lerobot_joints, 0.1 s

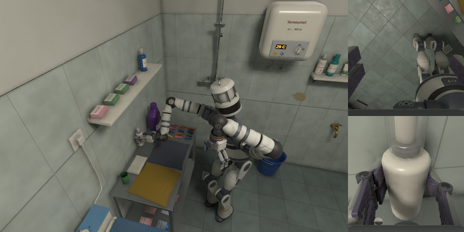R joints 130 45 26 105 -156 -85 140, 517 -477 827, 60 -75 -27, -78 -62 0, 54. L joints 169 38 67 85 -44 -112 46, 340 220 1133, 0 0 -100, 0 -100 0, 120. Torso joints 403. Camera 829 726 1895, -38 -72 -59, -87 49 -3
{"right_j1.pos": 129.8, "right_j2.pos": 44.9, "right_j3.pos": 26.1, "right_j4.pos": 105.2, "right_j5.pos": -156.3, "right_j6.pos": -84.5, "right_j7.pos": 140.0, "right_grip.pos": 45, "left_j1.pos": 169.5, "left_j2.pos": 38.3, "left_j3.pos": 66.8, "left_j4.pos": 85.0, "left_j5.pos": -44.5, "left_j6.pos": -111.9, "left_j7.pos": 45.9, "left_grip.pos": 100, "t1.pos": 403.2}

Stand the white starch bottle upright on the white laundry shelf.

{"right_j1.pos": 139.8, "right_j2.pos": 47.6, "right_j3.pos": 25.6, "right_j4.pos": 112.7, "right_j5.pos": -153.2, "right_j6.pos": -87.8, "right_j7.pos": 134.6, "right_grip.pos": 37, "left_j1.pos": 169.3, "left_j2.pos": 38.4, "left_j3.pos": 66.7, "left_j4.pos": 85.2, "left_j5.pos": -44.5, "left_j6.pos": -111.7, "left_j7.pos": 45.9, "left_grip.pos": 100, "t1.pos": 403.9}
